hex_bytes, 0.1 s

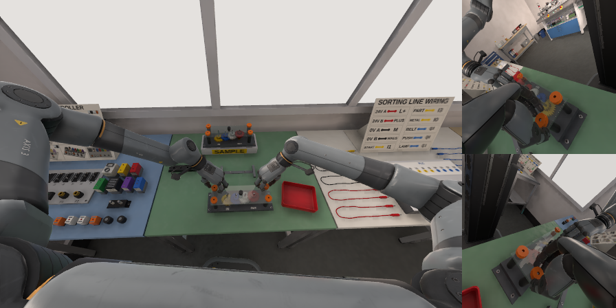R 154 607 310, 1 100 -1, -93 0 -38, 21, tips 16 28 123, 25 66 125, 6 65 124, -13 41 58. L -70 607 302, -1 100 2, -95 -1 32, 32, tips 17 -23 124, 26 -71 125, 6 -70 124, -13 -40 66. Base. Camera 1506, 0 78 62, 100 0 0

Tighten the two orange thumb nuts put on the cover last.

7F87FE8048087F9A6DEF28008008008008008008008008007FF80C7F28008008007FC808595AC7800800800800800800800800800800800800800800800
